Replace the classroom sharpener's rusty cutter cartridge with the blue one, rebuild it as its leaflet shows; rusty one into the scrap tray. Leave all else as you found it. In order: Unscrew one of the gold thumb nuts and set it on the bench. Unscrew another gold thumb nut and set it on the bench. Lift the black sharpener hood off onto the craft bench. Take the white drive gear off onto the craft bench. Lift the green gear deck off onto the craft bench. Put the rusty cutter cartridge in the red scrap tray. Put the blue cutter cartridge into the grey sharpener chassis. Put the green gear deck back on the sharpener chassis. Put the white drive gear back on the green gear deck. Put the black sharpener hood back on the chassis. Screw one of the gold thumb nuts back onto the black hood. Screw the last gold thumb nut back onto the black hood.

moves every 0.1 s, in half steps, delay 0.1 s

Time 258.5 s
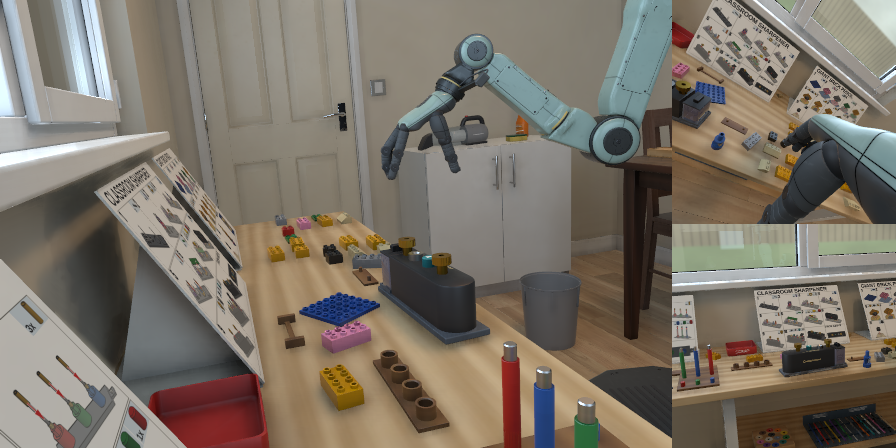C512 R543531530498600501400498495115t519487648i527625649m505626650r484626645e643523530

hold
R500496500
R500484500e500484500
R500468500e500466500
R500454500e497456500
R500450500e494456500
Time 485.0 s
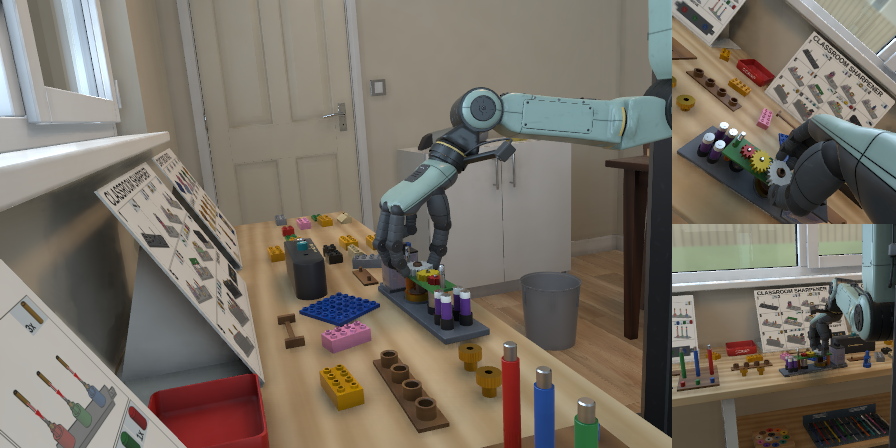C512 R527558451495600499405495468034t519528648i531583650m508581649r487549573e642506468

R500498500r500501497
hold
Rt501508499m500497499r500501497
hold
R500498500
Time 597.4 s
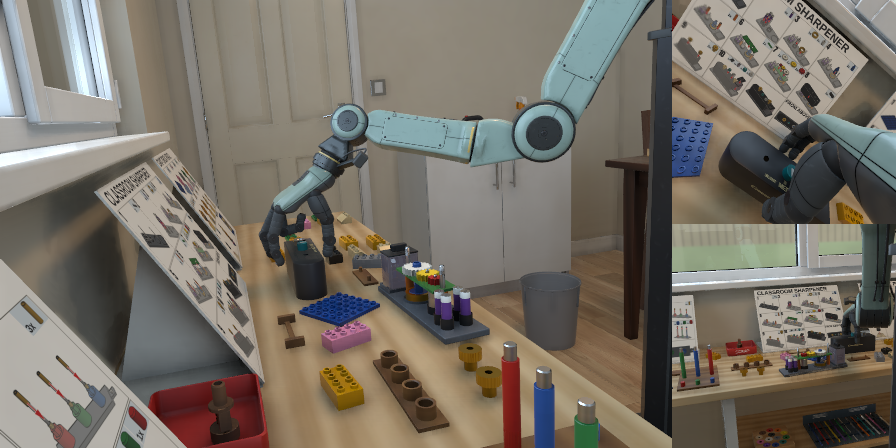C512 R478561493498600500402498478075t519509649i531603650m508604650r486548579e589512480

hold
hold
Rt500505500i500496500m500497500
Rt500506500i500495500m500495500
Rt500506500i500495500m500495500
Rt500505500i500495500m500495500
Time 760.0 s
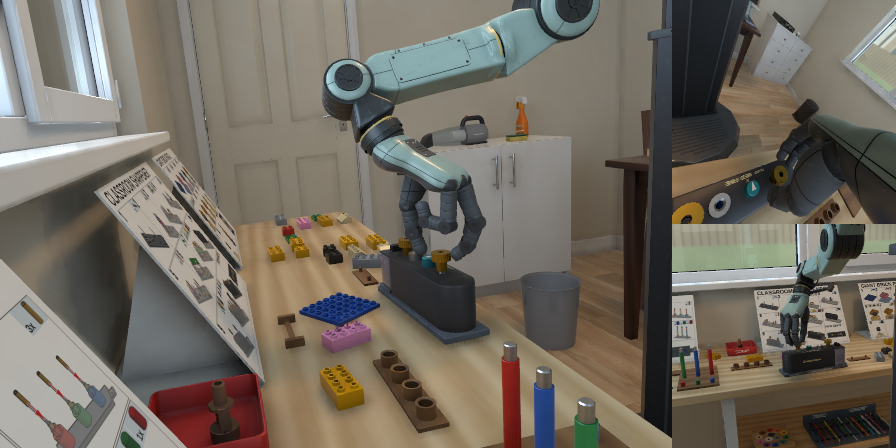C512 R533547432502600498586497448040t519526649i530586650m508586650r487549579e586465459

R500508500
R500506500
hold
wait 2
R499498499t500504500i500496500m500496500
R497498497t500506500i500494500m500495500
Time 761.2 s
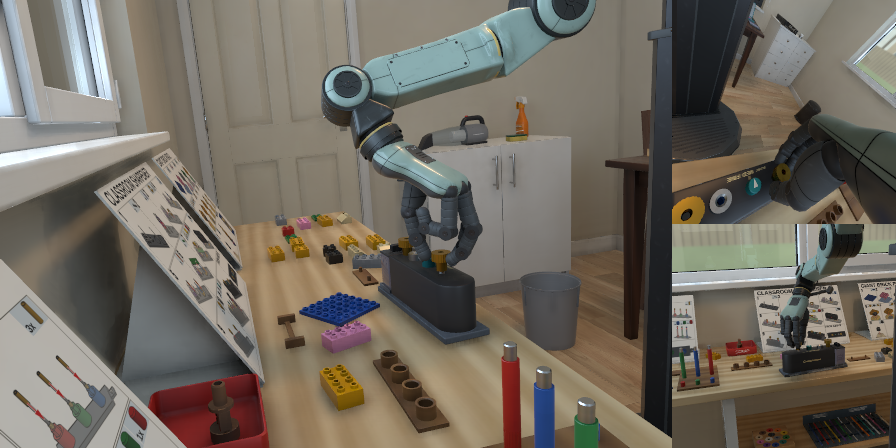C512 R533548431502600498586497450024t520534649i531577650m508578650r487549579e584464458

Rt500504499i500496499m500498499
Rt501511497i499493498m499494498r500500498
Rt502518494i498489496m499490496r500500496
Rt502519494m499490496
Rt502520494i498489497m500489496r500500497
Rr500500497
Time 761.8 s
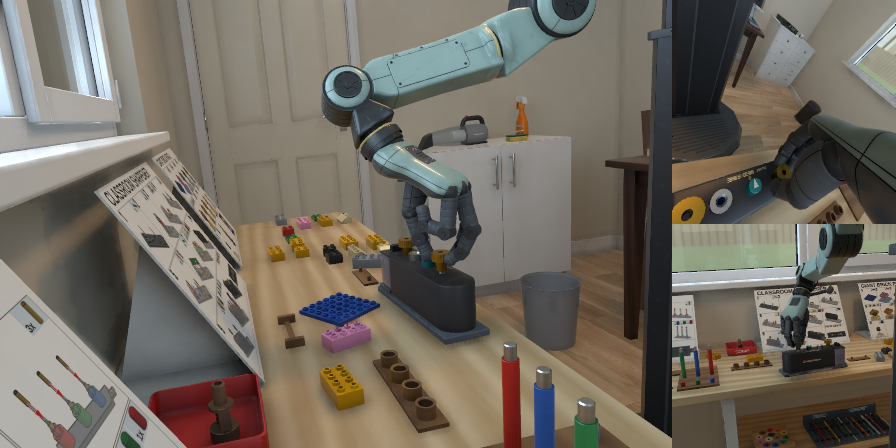C512 R533548432502600498586497450018t520538648i531574650m508576650r487549576e584464458

Rr500500497
Rr500500497
Rr500501497
R499502499
Rr500501497
hold
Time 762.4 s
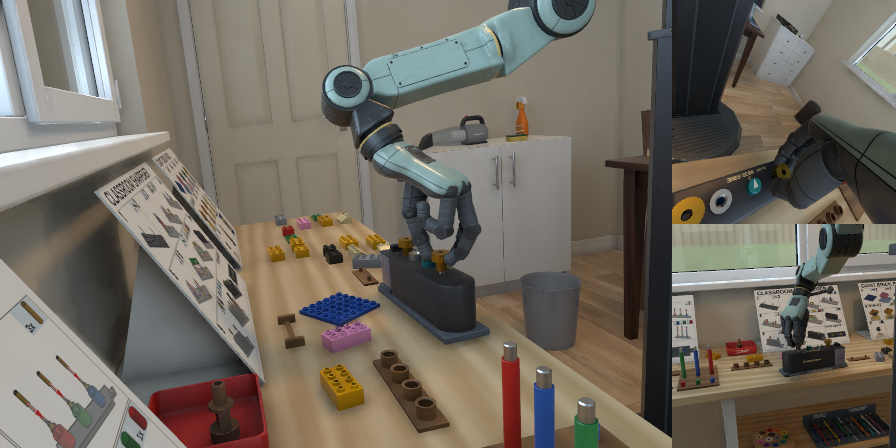C512 R533548431502600498586497450018t520538649i531574650m508576650r487549570e584464458

hold
R500500500500512500500t501520494r499502499
R500500500500528500500
R500502500500542500500
R500502500500552500500
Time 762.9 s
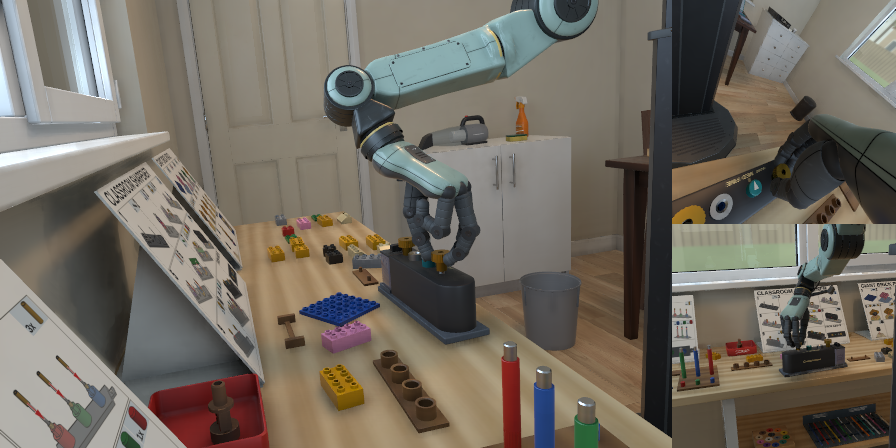C512 R533548431502600498581497441018t520538649i531574650m508576650r486552568e586465460

R500500500500556500500
R500502500500558500500
R500502500500558503500
R500502500500556503500
R500502500500556500500
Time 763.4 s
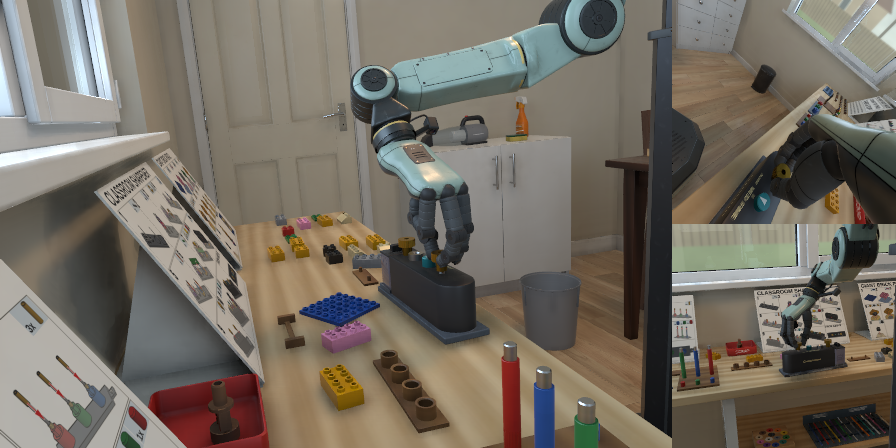C512 R533548431501600498541498409018t520538649i531574650m508576650r486552568e600471465

R500502500500558500500
R500502500499558501500
R500502500500556503500
R500502500501556501500
R499502499501556501500
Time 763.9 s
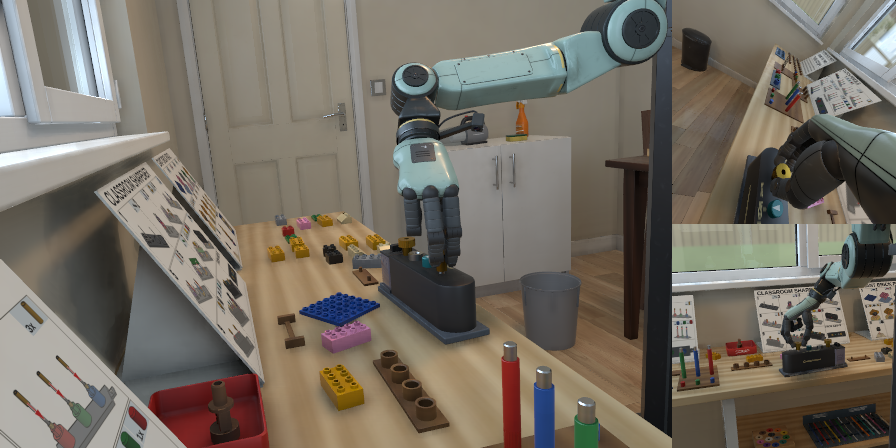C512 R534548431499600497487497401018t520538649i531574650m508576650r486552568e617476467

R499502499501556501500
R500502500499558501500
R500502500499558501500
R499502499501556501500
R499502499501552501500
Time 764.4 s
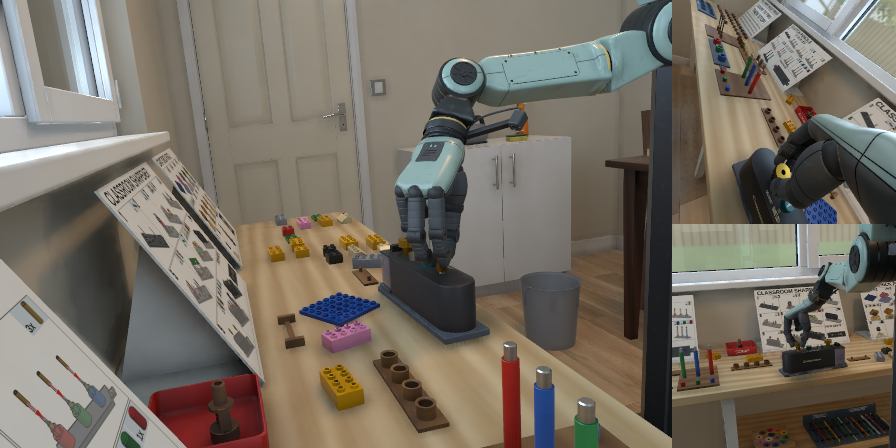C512 R533548430498600498437497422018t520537649i531574650m508575650r486552568e633477467

R500502500501548501500
R500502500500546500500
R499502501500544500500
R499502501500542500500
R500502500501542501500
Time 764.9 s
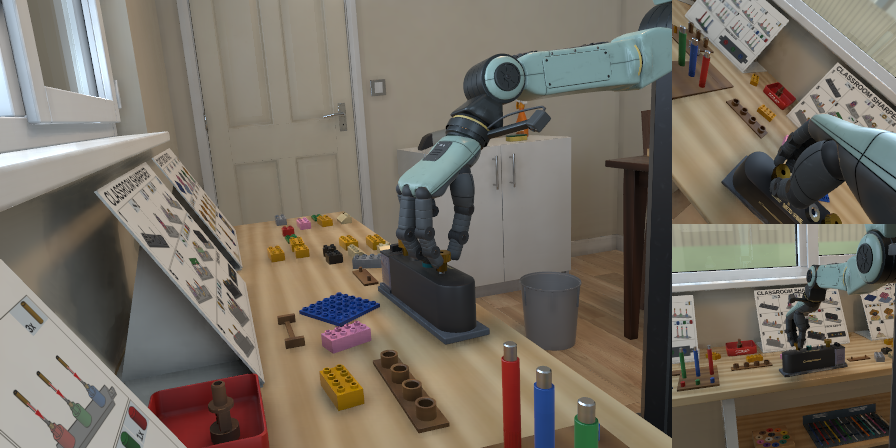C512 R533548430498600500409498459018t520537649i531574650m508575650r486552568e641477469

R500502500501542501500
R499502501500544500500
R499502501500546500500
R499502499500548500500
R499502499500550500500t500520493m500492496
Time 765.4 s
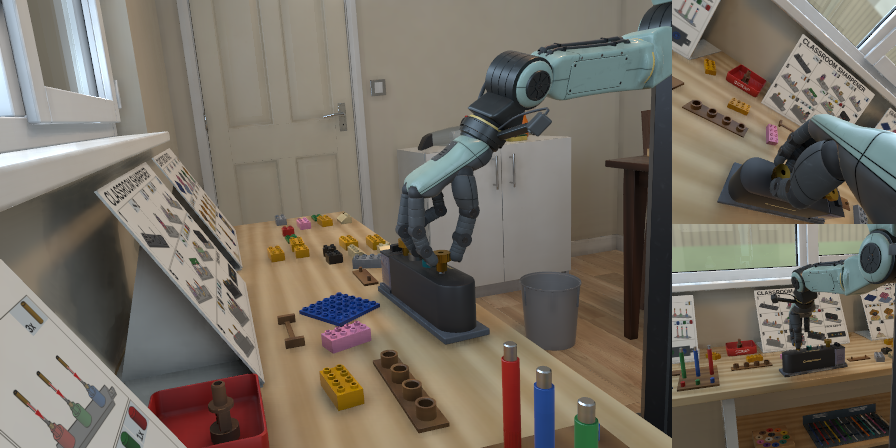C512 R533548430497600501400497499018t520537649i531574650m508575650r486552568e641477471

R499502501501554499500
R497502500501556499500
R497502500500558500500
R499502501499558499500
R499502501500558497500
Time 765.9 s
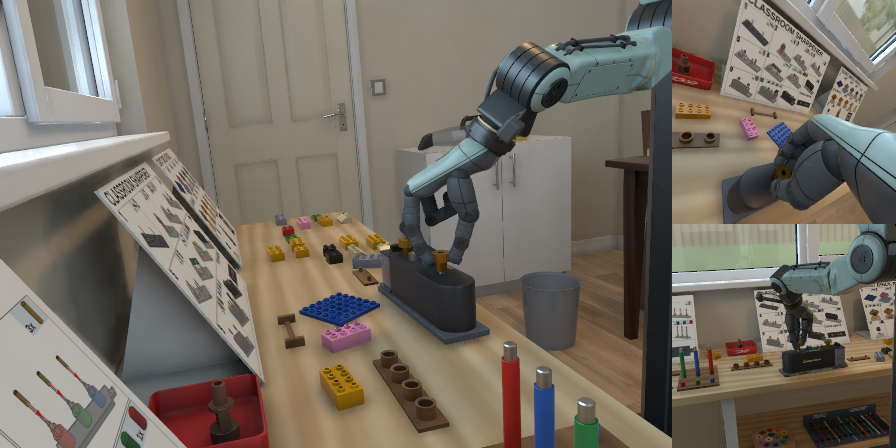C512 R532549430497600502413497549018t519537648i531573650m509575649r486552568e632477467

R499502501500558497500
R497502500501558499500
R497500500500556497500
R500500500500556497500
R499502501500558497500
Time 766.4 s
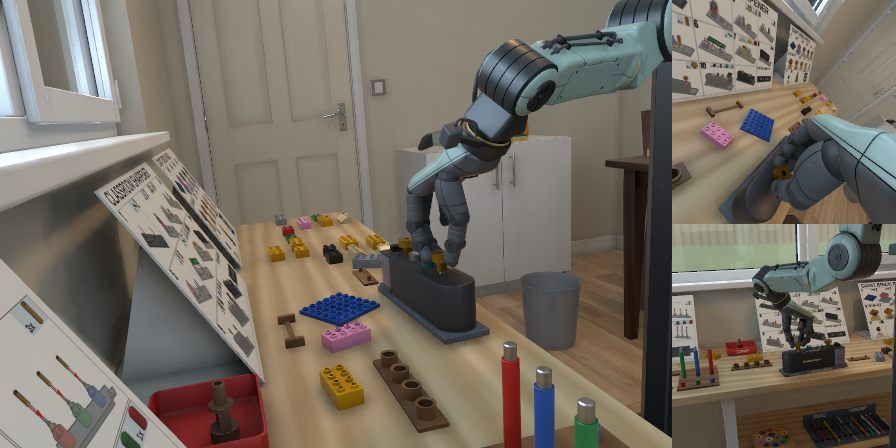C512 R532549430498600502451497587018t518537648i530572650m509575649r486552568e619476457

R499502501500558497500
R500502500500558497500
R500502500500558497500t504521494i499491497m499491497
R500502500499558496500
R499502501497556497500
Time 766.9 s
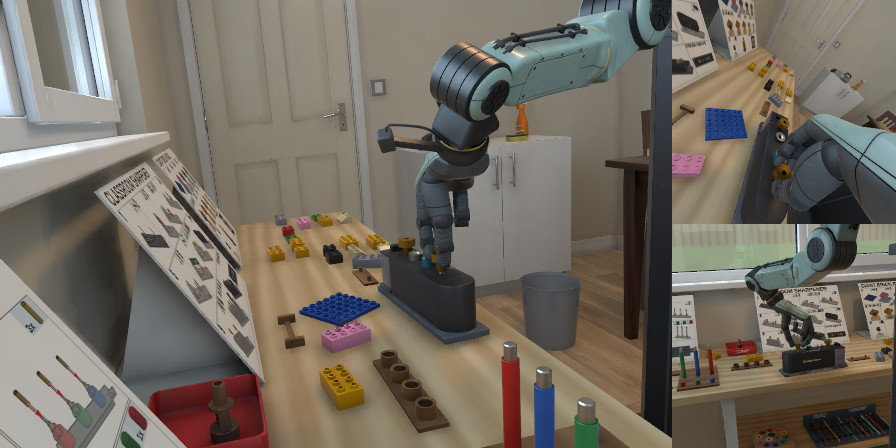C512 R532549431499600503504497600018t517537648i531572650m508576649r486552568e604471447

R499502501499548499500
R500502500500536497500
R500502500500520497500
hold
Rt505520494
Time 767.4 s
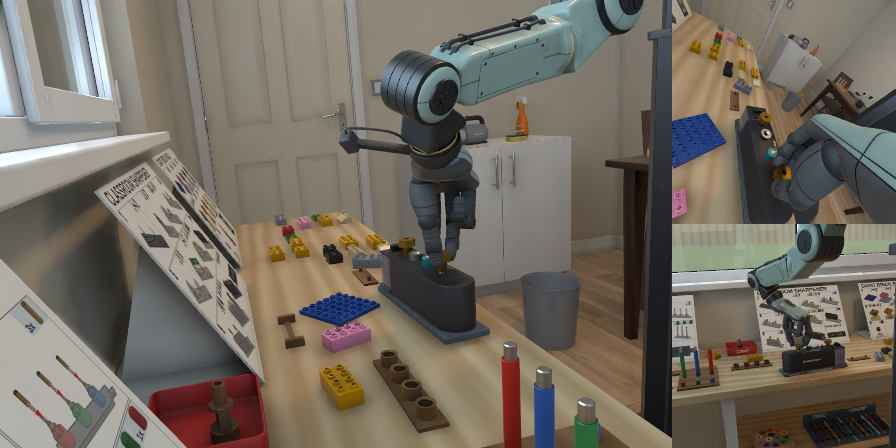C512 R532549431501600503541497591018t518537648i531572650m508576650r486552568e593466443

hold
Rt504517495i498492497m500492497
Rt501507498i499497499m500497499
Rt499500500i500499500m500501500
Rt499500500i501500500
Rt499500500i500501500m500501500
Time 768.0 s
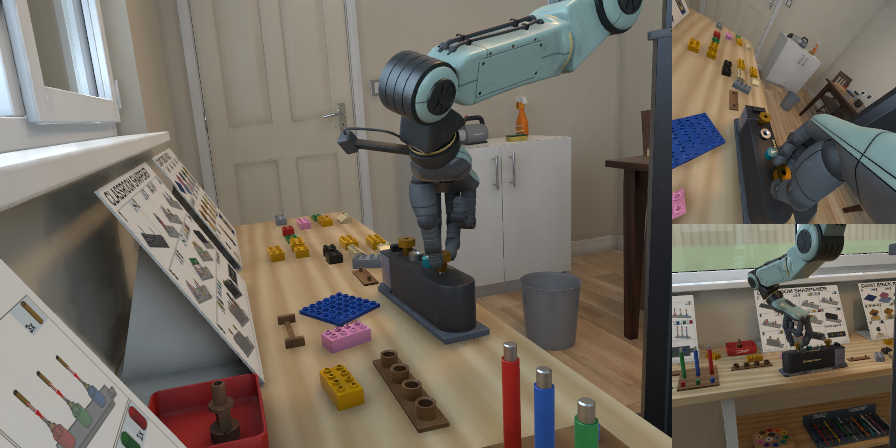C512 R532549431502600503541497591021t518535649i532574650m508577650r486552568e593466443

Rt500499500m500501500
Rt500498500i499502500m500502500
Rt500494500i499507500m500506500r500499502
Rt501492500i499513499m500509500r500498506
Rt501495500i500509500m500505500r500499506
Rt501498500i500503500m500501500r501499507
Rr501499506
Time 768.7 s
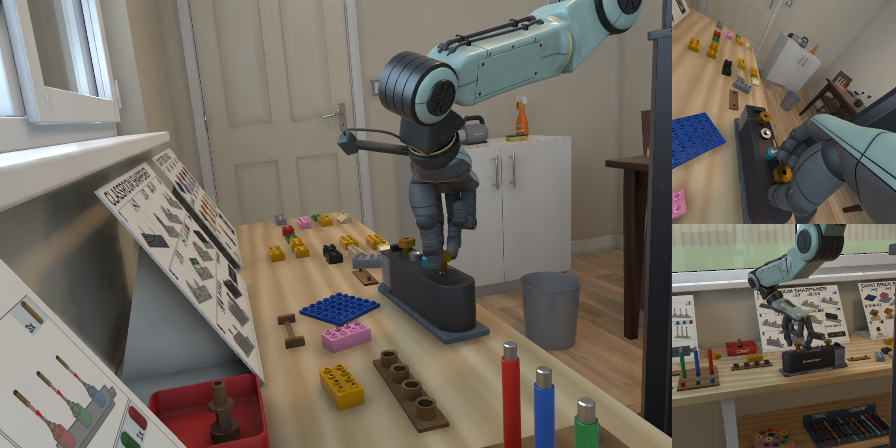C512 R532549431502600503541497591039t519528649i531586650m508586650r486550574e593466443

Rr500498505
hold
hold
R501494501
R503490503499498501500
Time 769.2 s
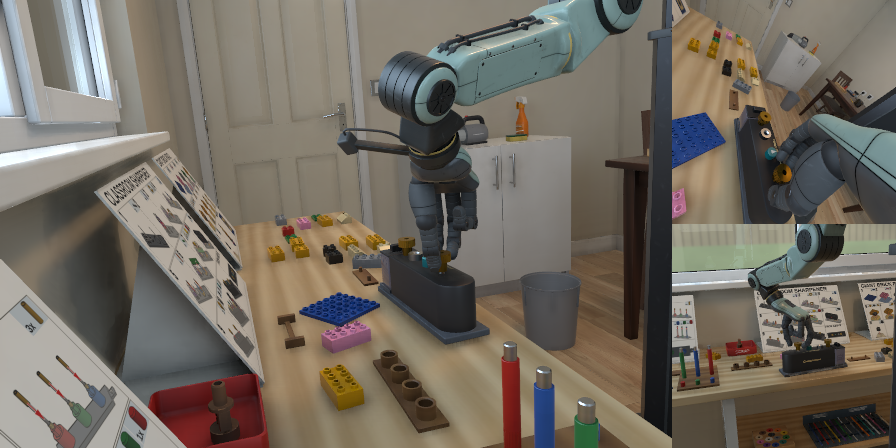C512 R532549431502600503541497591038t519528649i531585650m508585650r486548580e593466443

R503494503499482499500
R503498500499462499500
R501500499500440500500
R501502499501424501500
R501500501500416503500
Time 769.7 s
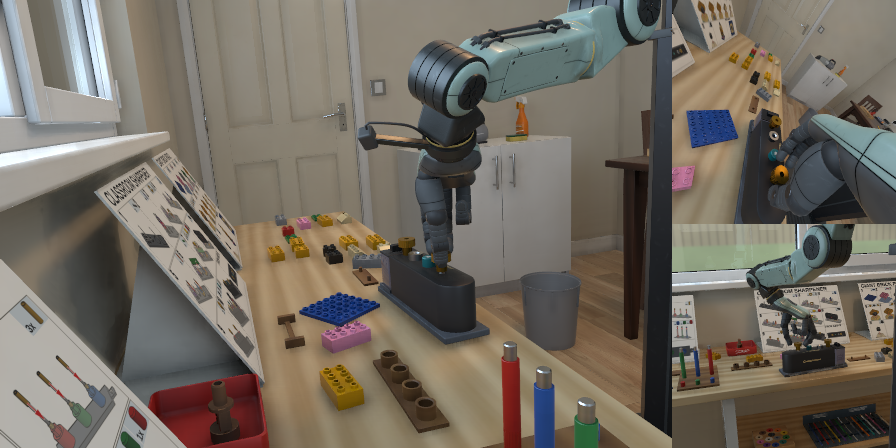C512 R532548431502600502507498600038t519528649i531585650m508585650r486548580e601469446

R501500501499414501500
R500500500500414500500
R500500500500414503500
R500500500500416503500
R501500501499420501500
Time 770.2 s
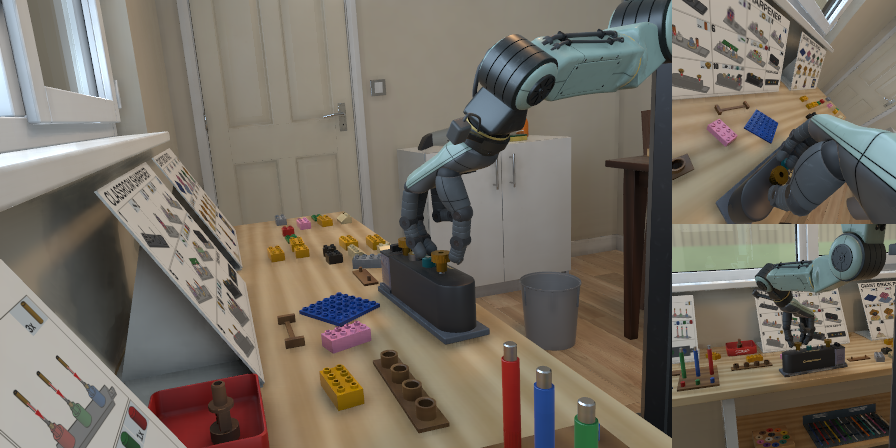C512 R532547431500600503432498573038t519528649i531585650m508585650r486548580e622476459

R500500500499428501500
R500500500497436503500
R500500500497442503500
R500502500499446501500
R500502500499450501500
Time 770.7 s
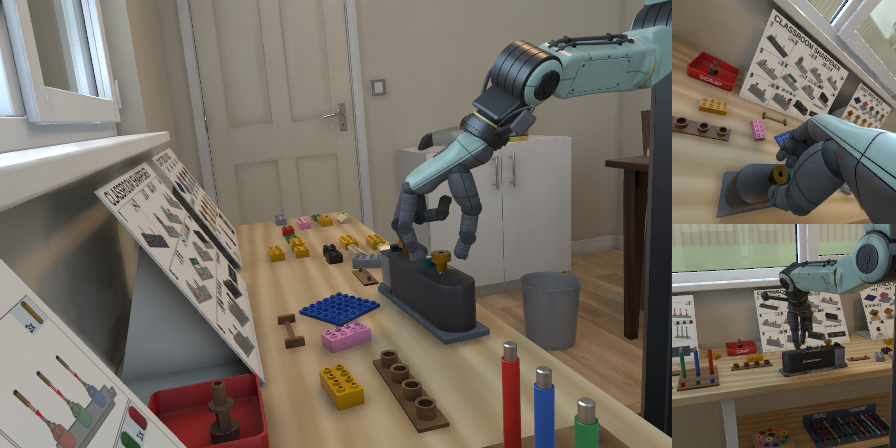C512 R532547431498600502402498518038t519528649i531585650m508585650r486548580e637477469

R500500500499454501500
R500500500497456500500
R500500500497456500500
R500500500499456501500
R500500500500456500500
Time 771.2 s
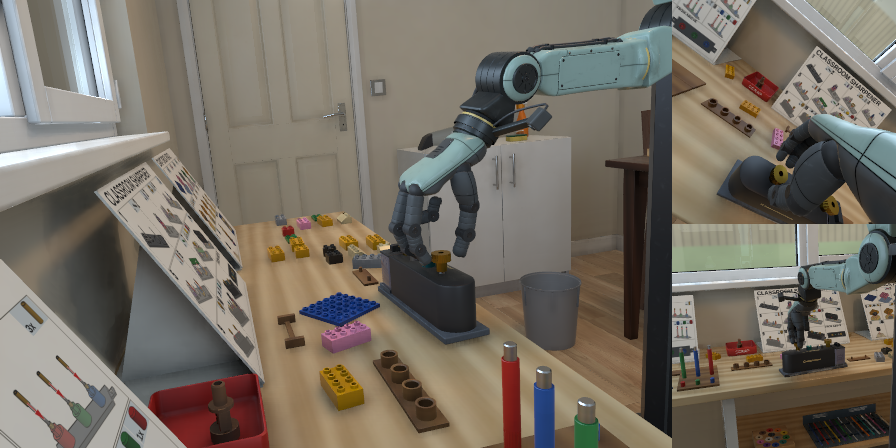C512 R533547430498600500403498474038t519528649i531585650m508585650r486548580e641477470

R500500500500456500500
R499500501500456500500
R499500501500454500500
R499500501500454500500
R500500500499450499500
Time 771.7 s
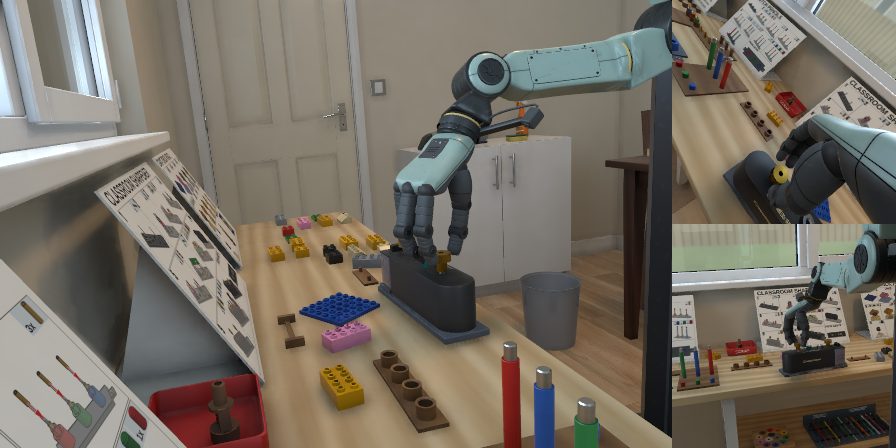C512 R533547430497600500423498436038t519528649i531585650m508585650r486548580e638477468

R500500500499444499500
R499500501500440500500
R499500501501432499500
R500500500501426499500
R500500500500420497500
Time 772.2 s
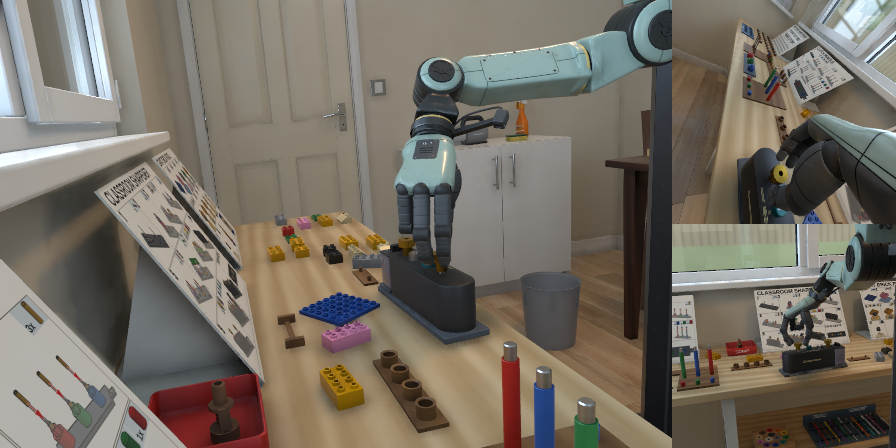C512 R533547430498600498471497404038t519528649i531585650m508585650r486548580e625477467

R499502501500416497500
R499500501501414499500
R500500500501414499500
R500500500503414497500
R501498499503414497500
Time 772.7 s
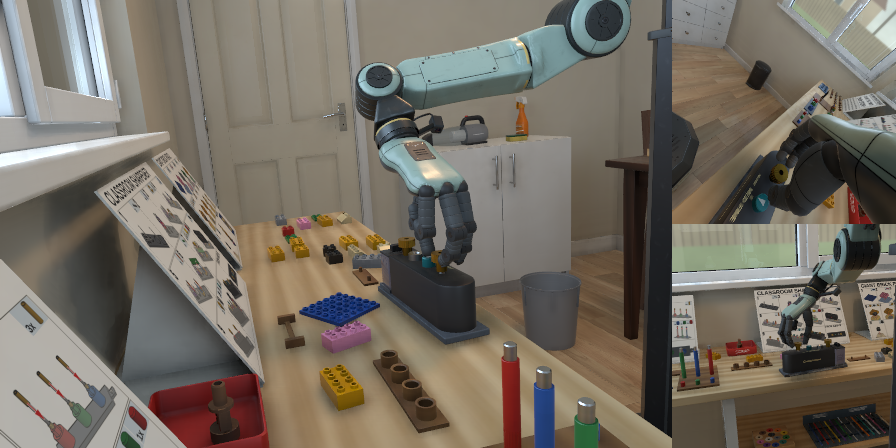C512 R533548431499600497549497413038t519528649i531585650m508585650r486548580e600472465

R501498499501426499500
R500498500501444499500
R500502503503464497500
R500506503
R500506503
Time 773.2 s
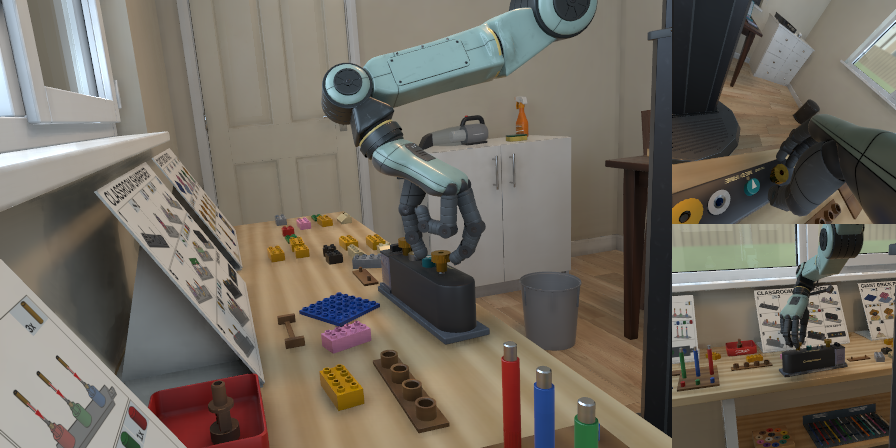C512 R533548431502600498586497450038t519528649i531585650m508585650r486548580e585464459

hold
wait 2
Rt500504500i500496500m500496500
Rt500505500i500495500m500495500
Rt500505500i500495500m500495500
Rt500504500i500495500m500495500
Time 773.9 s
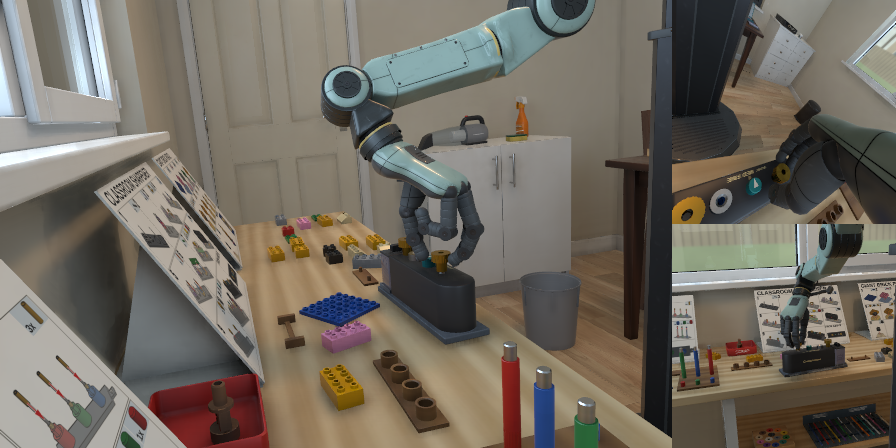C512 R533548431502600498586497449031t519531649i531581650m508581650r486548580e584464458

Rt500504500i500495500m500495500
Rt500504500i500495500m500495500
Rt500504500i500494500m500501500
Rt500501500i500499500
Rt501509497i499495498m500494497r500501499
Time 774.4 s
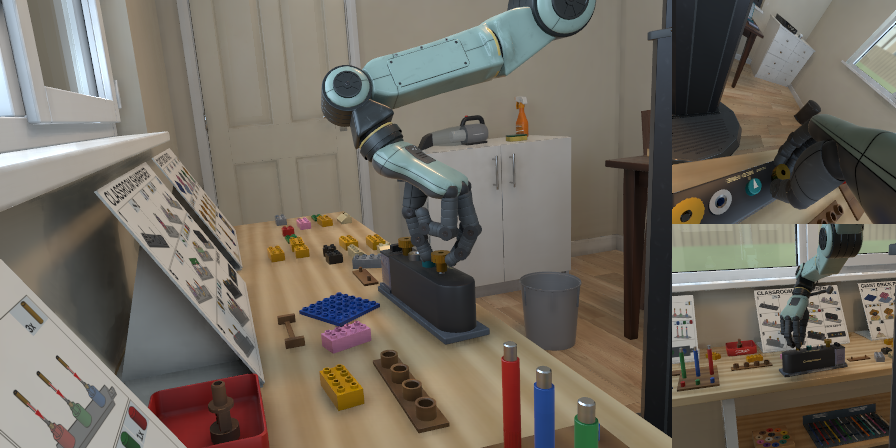C512 R533548431502600498586497449021t519536649i531575651m508578650r486548580e584464458

Rt502516495i499492497m500490497r500500496
Rt501514496
Rt501516495i498491497m500491497r500500496
Ri498491497r500500497
R500500500500508500500r500501497
R500498500500520500500r500501497
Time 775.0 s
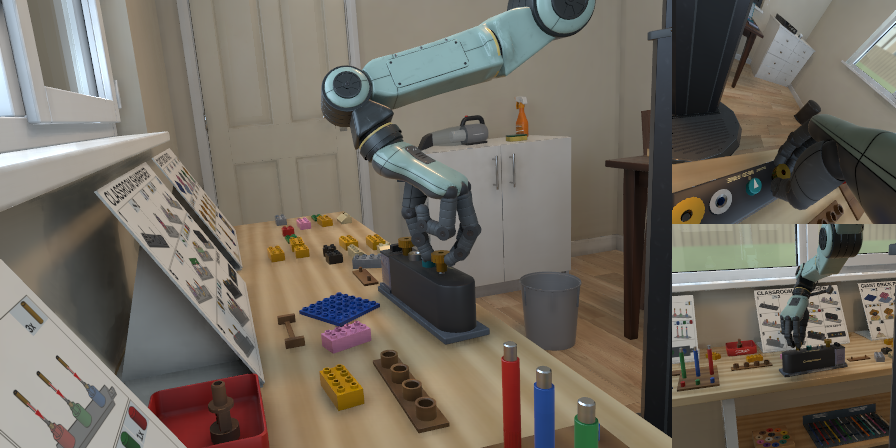C512 R533548431502600498586497449018t519538648i531574650m508576650r486548574e584464458

R500498500500534500500
R500500500500546500500t502516495r500501497
R500500500500554503500
R500500500500558503500t502517495m499491496r500501497
R500500500500558500500t502519494i498490497m499489496r500501498
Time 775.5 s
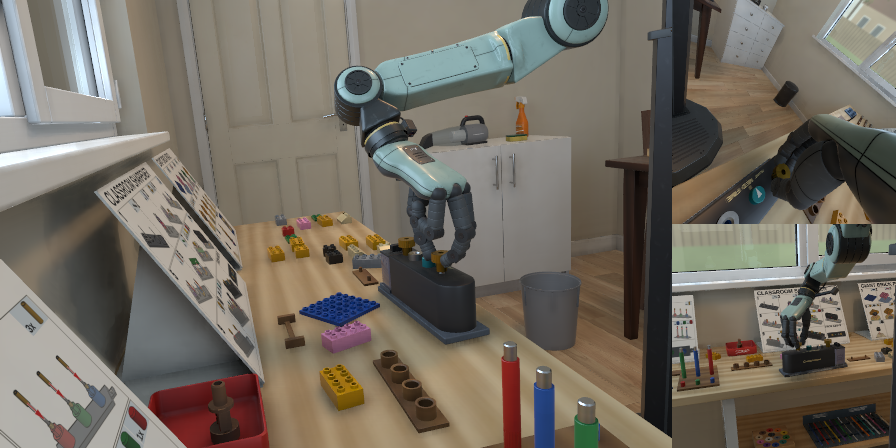C512 R533548431501600498563498423018t520538648i531574650m508576650r486550570e592468462

R500500500500556500500t502522492i498488496r500502498
R500500500499556501500t502523492m500488495r500501499
R500500500499558501500
R500500500500558500500
R500500500501556501500
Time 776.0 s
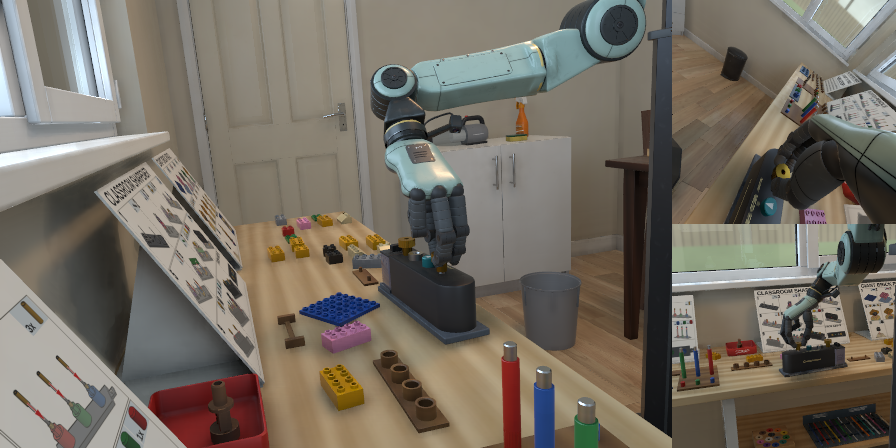C512 R533548431500600497513497401017t520538648i531574650m508576650r486552567e608474466

R500500500500556503500
R500500500500556503500
R500500500500556500500
R500500500500556500500
R499500499501558501500
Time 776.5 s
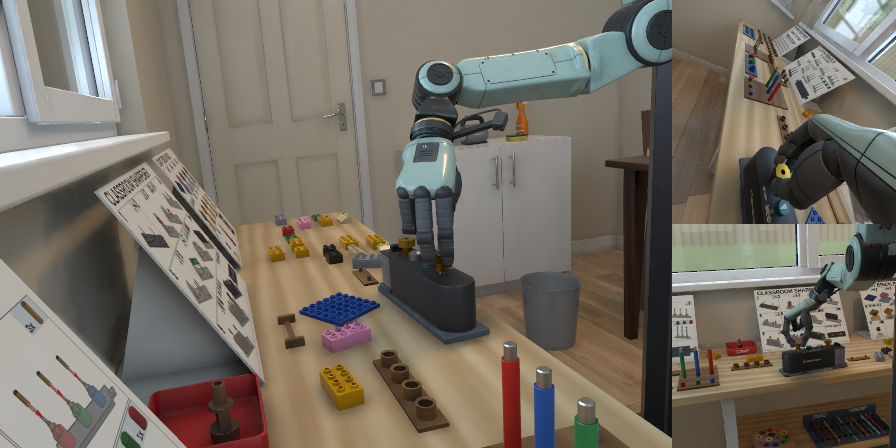C512 R533549431499600498460498408017t520538648i531574650m509576650r486552567e626477467

R499500499501558501500
R500500500500554503500
R500500500500550503500
R499500499500546500500
R499500499500544500500
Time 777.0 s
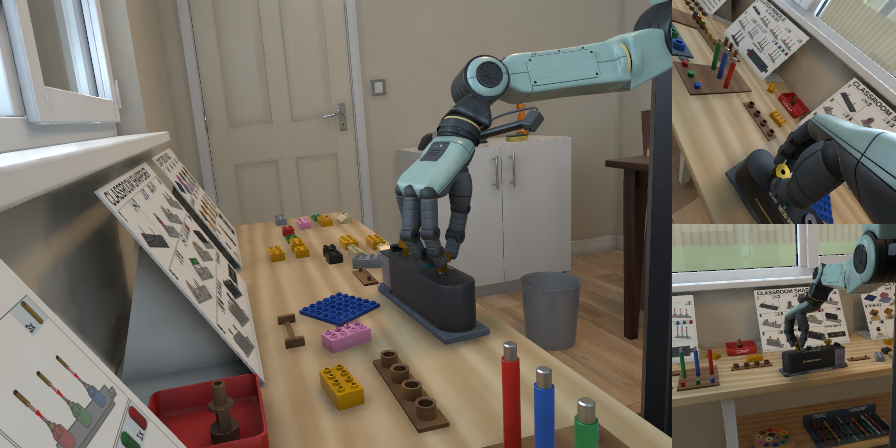C512 R533549430497600499419498441017t520538648i531574650m509575649r486552567e639477468

R499500499500544500500
R499500499500542500500
R499500499500542500500
R497500500500542500500
R497500500500544500500
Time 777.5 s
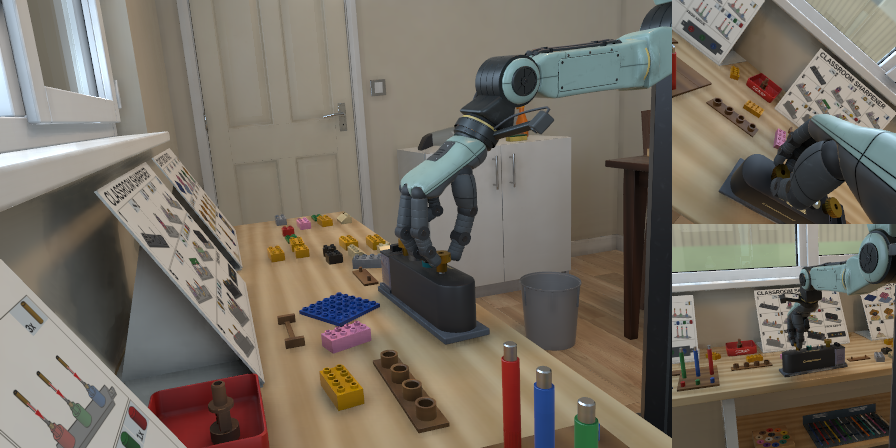C512 R533549430498600500402498479017t520538648i531573650m509575649r486552567e642477470

R499500499500548500500
R497500500501550499500
R497500500501554499500
R497500500501556499500
R497500500501556499500
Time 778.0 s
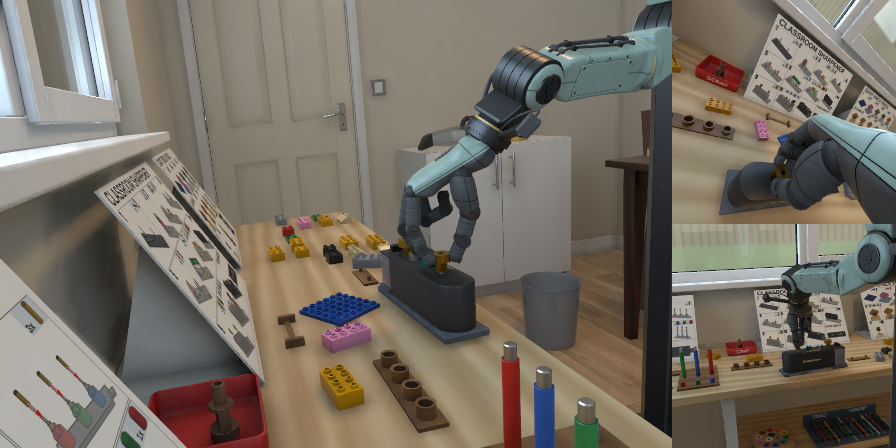C512 R533549430498600501403497524017t519538648i531573650m509575649r486552567e637477470

R497500500501558499500t504524492m499490496
R497502500501558499500
R497502500501558499500
R499500501500558497500
R499500501500558497500
